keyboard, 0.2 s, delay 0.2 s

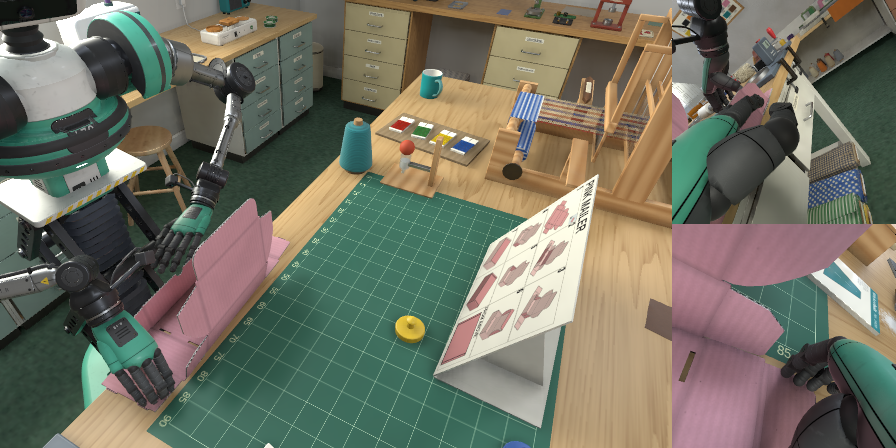R -312 719 437, 0 100 0, 76 0 -65, 77, tips 13 2 125, 21 94 125, 4 94 124, -12 95 121, -28 96 106. L -343 743 742, -9 91 -41, 21 42 88, 45, tips 53 -88 74, 27 -144 97, 4 -153 102, -18 -145 98, -39 -122 87. Base. Camera 1615, 2 64 77, 100 -3 0

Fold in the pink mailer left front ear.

L> a2 f5 w14
